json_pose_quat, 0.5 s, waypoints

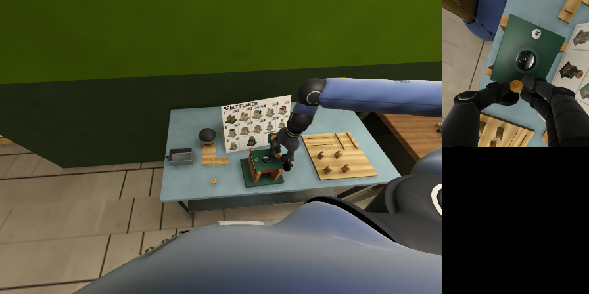R 467 -389 180, 0 0 -100, 97 23 0, 21, tips 0 -22 176, 15 21 178, -15 21 178. Base. Camera 124 -23 886, 53 -11 -84, -20 -98 0
{"arm": {"position": [0.467, -0.389, 0.180], "rotation": [0.002, 0.622, 0.783, 0.001], "gripper": 0.021, "thumb": [0.000, -0.022, 0.176], "index": [0.015, 0.021, 0.178], "middle": [-0.015, 0.021, 0.178]}, "base": [0.000, 0.000, 0.000]}

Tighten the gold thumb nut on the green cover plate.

{"arm": {"position": [0.469, -0.392, 0.180], "rotation": [0.003, 0.213, 0.977, 0.000]}}
